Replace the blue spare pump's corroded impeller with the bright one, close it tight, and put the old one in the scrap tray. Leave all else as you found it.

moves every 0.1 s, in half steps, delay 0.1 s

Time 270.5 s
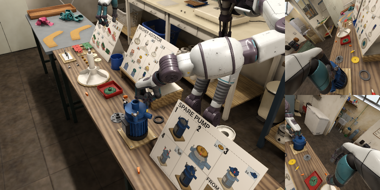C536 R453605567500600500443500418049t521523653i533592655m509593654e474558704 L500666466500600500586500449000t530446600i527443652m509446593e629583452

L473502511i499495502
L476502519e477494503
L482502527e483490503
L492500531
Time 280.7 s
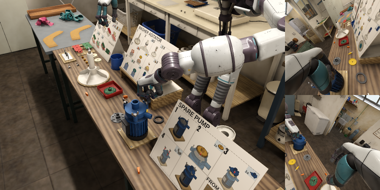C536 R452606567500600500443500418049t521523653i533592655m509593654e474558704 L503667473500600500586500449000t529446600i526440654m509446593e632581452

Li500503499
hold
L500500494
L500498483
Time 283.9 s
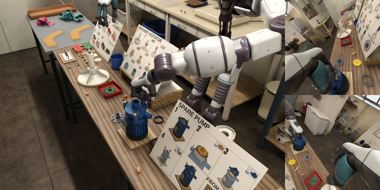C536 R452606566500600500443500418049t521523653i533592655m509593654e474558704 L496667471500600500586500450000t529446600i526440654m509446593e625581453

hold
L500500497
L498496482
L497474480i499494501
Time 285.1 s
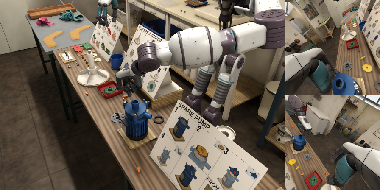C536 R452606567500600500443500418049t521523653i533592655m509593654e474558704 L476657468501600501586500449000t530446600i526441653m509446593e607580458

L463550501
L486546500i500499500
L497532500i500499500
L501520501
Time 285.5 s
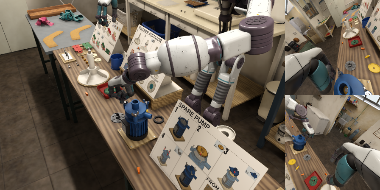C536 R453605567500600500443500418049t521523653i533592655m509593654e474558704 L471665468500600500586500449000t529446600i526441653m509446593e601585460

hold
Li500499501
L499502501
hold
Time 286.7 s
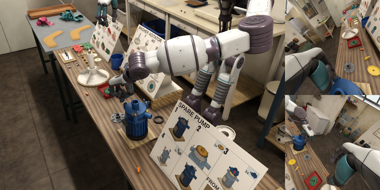C536 R452606567500600500443500418049t521523653i533592655m509593654e474558704 L471667474500600500586500450000t530446600i526439654m509446593e601584460

L529500511
L531500496
L531500485i500503499
L522502474e520498494
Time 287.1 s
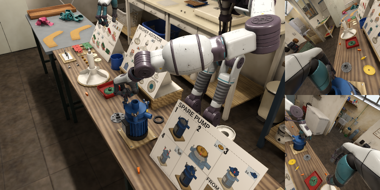C536 R452606567500600500443500418049t521523653i533592655m509593654e474558704 L477666475500600500586500449000t530446600i526438654m509446593e606583458

L512502464i500504499e508500497
L493500463i501505498e493504502
L482500461e483508506
L482502478i500503499
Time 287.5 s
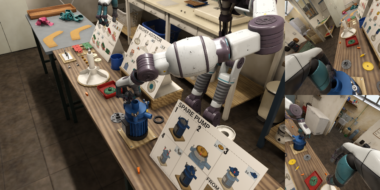C536 R453605567500600500443500418049t521523653i533592655m509593654e474559704 L478667468500600500586500449000t530446600i527445652m509446593e607584458

Li500501500
hold
Li499497501
L494500500i499497501
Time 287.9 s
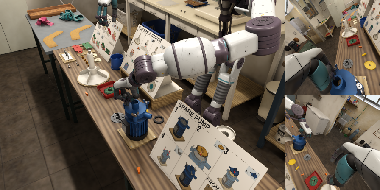C536 R453606567500600500443500418049t521523653i533592655m509593654e474558704 L477667467500600500586500449000t529446600i526444653m509446593e606585458

L482500502i499497501
L469502504i499497501
L464502512
L470502523i499496501
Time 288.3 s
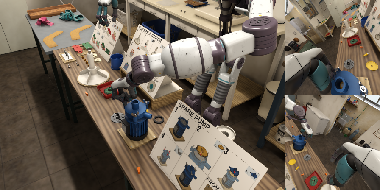C536 R453605567500600500443500418049t521523653i533592655m509593654e474558704 L473667468500600500586500449000t529446600i526442653m509446593e602586460

L484502534i499496501
L501500540
L519498532i499497501e517484491
L530496520i499497501e527482489
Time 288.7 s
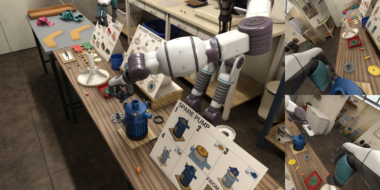C536 R452606567500600500443500418049t521523653i533592655m509593654e474558704 L471667474500600500586500449000t529446600i526440654m509446593e601585460

L534498505
L534500491i500501500
L526502475
L513502466
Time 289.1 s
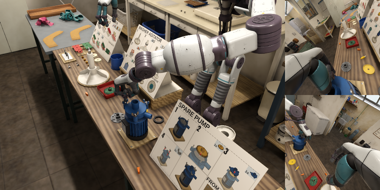C536 R453606567500600500443500418049t521523653i533592655m509593654e474558704 L478667474500600500586500449000t530446600i525434656m509446593e606583458

L496500460i500504499
L480502457
L465502459i500505498
L454500462i500505498e464496512
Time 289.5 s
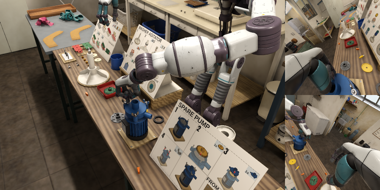C536 R453605569500600499443499418049t521523653i533592655m509593654e474558704 L478667473501600502585500447000t530446600i527441654m509446593e605586459

L451500470i499504499
L453498480i498498501
L464496488i497492503
L476494496i497489505
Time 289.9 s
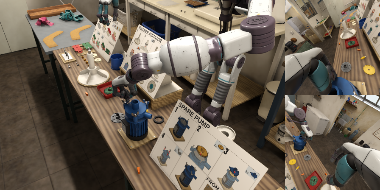C536 R454604568500600499443499418049t521523653i533592655m509593654e474558704 L474668475502600501586499449000t529449601i528454648m509446593e602586460

L492494500t500498499i496486506
L504496504i496485505
L521504495t501498499i496488504e525492491
L531504488t501498499i497493502
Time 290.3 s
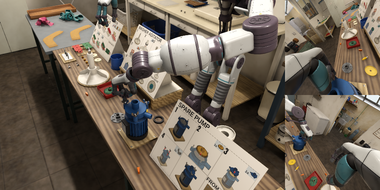C536 R452606567500600500443500418049t521523653i533592655m509593654e474558704 L475667475500600500586500450000t529447600i526441653m509446593e604584459

L523496475i499496501
L513498466i499500500
L495502462i499501500
L478502457
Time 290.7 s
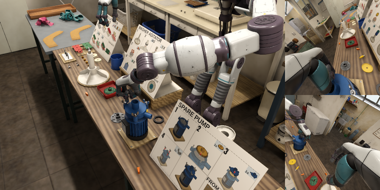C536 R453605568500600499443499418049t521523653i533592655m509593654e474558704 L479667473500600501586500448000t530446600i525432656m509446593e607585458

L462502459i499505499
L455502460i499506498
L454500467i499503499e468492511
L457498476i499501500e475486509
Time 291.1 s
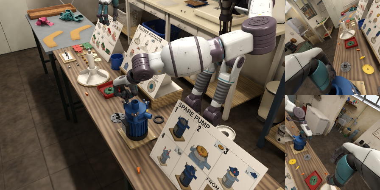C536 R454604569500600499443499418049t521523653i533592655m509593654e474558704 L475668474502600502585500448000t530446600i527446652m509446593e602586460

L469496487i498497501
L490502499i498498501
L519514524i499498500
L533494517
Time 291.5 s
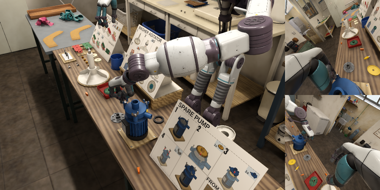C536 R452607565501600500443501418049t521523653i533592655m509593654e474559703 L472668474501600501586500450000t530446600i526440654m509446593e602584459

L538490506
L535498489i500499501
L522504471e521498492
L507504460
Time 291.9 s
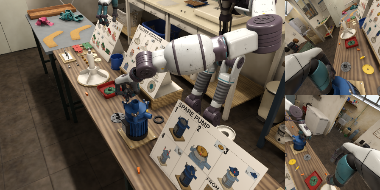C536 R453605567500600499443500418049t521523653i533592655m509593654e474558704 L479667473500600500586500449000t530446600i526438654m509446593e608583458

L492502459
L479500461i499501500
L465500478i499501500
L460500495i500501500
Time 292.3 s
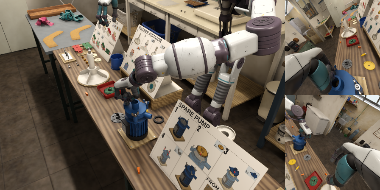C536 R453605567500600500443500418049t521523653i533592655m509593654e474558704 L476667467500600500586500449000t530446600i526443653m509446593e605585459

L465502514i499497501
L472502526i499496501
L487500531i499495501e487490505
L498498531e499486499
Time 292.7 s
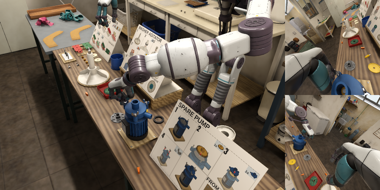C536 R452606567500600500443500418049t521523653i533592655m509593654e474558704 L471668470500600500586500449000t530446600i526441653m509446593e601586460

L509496522i499497501e508488497
L515500519i499497501e513494495
L516498512
L516502509i500501500
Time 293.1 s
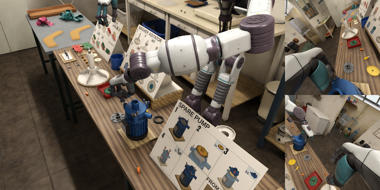C536 R453605567500600500443500418049t521523653i533592655m509593654e474558704 L473667475500600500586500449000t530446600i525436655m509446593e602583460

L513502504i500503499
L510498501i500503499
L508500500
L508500500
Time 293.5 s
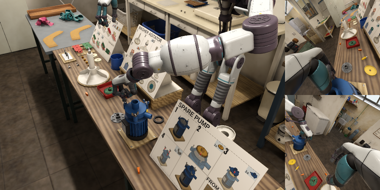C536 R452606567500600500443500418049t521523653i533592655m509593654e474558704 L475667475500600500586500449000t530445600i525436655m509446593e604583459

hold
hold
hold
L504500498i500504499
